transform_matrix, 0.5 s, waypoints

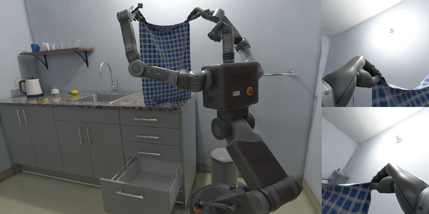R 471 -43 1541, 81 44 -39, 42 2 91, 0, tips 15 41 125, 20 53 126, 4 48 126, -12 47 122, -28 49 109. L 468 343 1535, 56 -77 -31, -53 -5 -85, 0, tips 15 -41 124, 26 -48 125, 5 -48 126, -13 -47 122, -28 -49 109. Camera -811 829 1250, 88 -41 -24, -43 -90 -6
right matrix: -0.404 0.423 0.811 0.471 0.899 0.021 0.437 -0.043 0.168 0.906 -0.389 1.541; gripper: 0.000; thumb: 0.015 0.041 0.125; index: 0.020 0.053 0.126; middle: 0.004 0.048 0.126; ring: -0.012 0.047 0.122; little: -0.028 0.049 0.109
left matrix: -0.638 -0.530 0.559 0.468 -0.635 -0.049 -0.771 0.343 0.436 -0.846 -0.306 1.535; gripper: 0.000; thumb: 0.015 -0.041 0.124; index: 0.026 -0.048 0.125; middle: 0.005 -0.048 0.126; ring: -0.013 -0.047 0.122; little: -0.028 -0.049 0.109

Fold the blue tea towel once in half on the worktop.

right matrix: -0.384 0.421 0.822 0.467 0.907 0.003 0.422 -0.047 0.175 0.907 -0.382 1.541; thumb: 0.018 0.066 0.115; index: 0.020 0.038 0.120; middle: 0.005 0.041 0.122
left matrix: -0.643 -0.497 0.583 0.467 -0.671 -0.002 -0.742 0.348 0.370 -0.868 -0.332 1.544; thumb: 0.018 -0.064 0.115; index: 0.020 -0.038 0.120; middle: 0.005 -0.041 0.122
